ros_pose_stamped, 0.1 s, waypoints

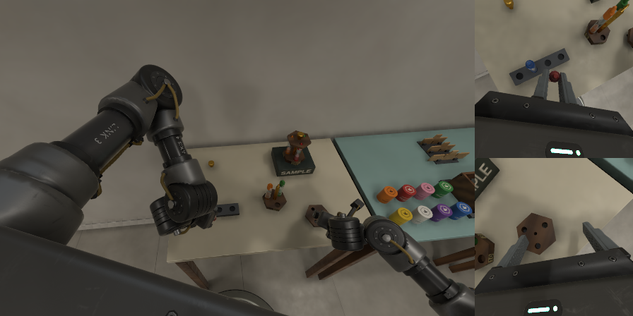R 479 -229 53, 53 -14 -83, -25 -97 0, 105. L 380 174 145, 52 -17 -83, -30 -95 1, 19. Base. Head 15 51. Camera 124 18 754, 61 16 -78, 25 -97 0
right_pose: {position: {x: 0.4792, y: -0.2291, z: 0.0534}, orientation: {x: 0.950, y: -0.122, z: 0.286, w: 0.037}}
right_gripper: {position: 0.1046}
left_pose: {position: {x: 0.3796, y: 0.1741, z: 0.1452}, orientation: {x: 0.947, y: -0.144, z: 0.284, w: 0.046}}
left_gripper: {position: 0.0191}
base: {forward: 0.0000, left: 0.0000, turn_left: 0.000}
head: {pan: 0.256, tilt: 0.894}

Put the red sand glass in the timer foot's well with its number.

right_pose: {position: {x: 0.4791, y: -0.2280, z: 0.0540}, orientation: {x: 0.949, y: -0.122, z: 0.287, w: 0.037}}
left_pose: {position: {x: 0.3818, y: 0.1614, z: 0.1451}, orientation: {x: 0.944, y: -0.168, z: 0.281, w: 0.052}}
left_gripper: {position: 0.0150}
base: {forward: -0.0002, left: 0.0000, turn_left: 0.000}
head: {pan: 0.241, tilt: 0.893}
